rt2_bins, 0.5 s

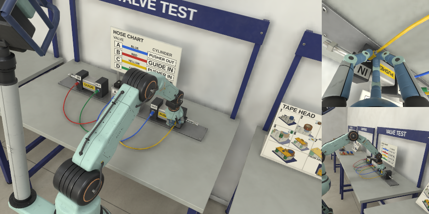R 662 -53 72, 35 1 -94, -17 98 -6, 8, tips 0 -15 149, 6 8 147, -8 7 147. Base. Camera -433 -418 1032, 74 31 -60, 46 -88 11

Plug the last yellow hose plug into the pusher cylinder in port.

0 128 128 128 128 128 128 214 128 98 135 140 139 134 114 140 135 128 128 128
